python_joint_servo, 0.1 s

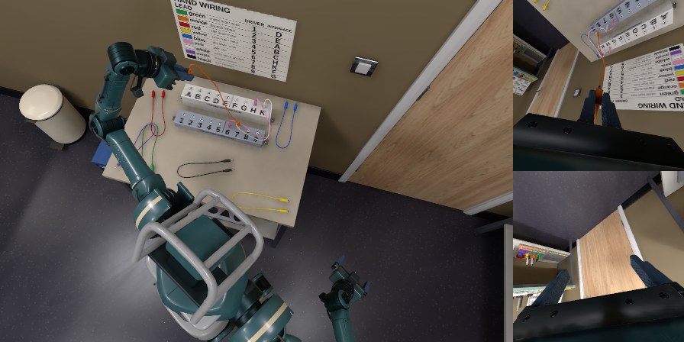R joints 80 89 -109 137 -159 49 -104, 410 -329 98, 71 0 -71, 0 100 0, 110. L joints 133 83 -68 100 103 -109 12, 346 434 523, 67 -16 -73, 23 97 0, 12. Torso joints 388. Base. Camera 63 -134 1344, 26 24 -93, 74 -68 3
right.servo_j([1.396, 1.548, -1.904, 2.383, -2.774, 0.863, -1.810])
right.gripper.move(0.110)
left.servo_j([2.326, 1.448, -1.189, 1.751, 1.804, -1.904, 0.202])
left.gripper.move(0.012)
torso.move(0.388)
base.move(0.000, 0.000, 0.000)

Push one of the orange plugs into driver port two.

left.servo_j([2.322, 1.519, -1.173, 1.763, 1.825, -1.917, 0.142])
left.gripper.move(0.000)
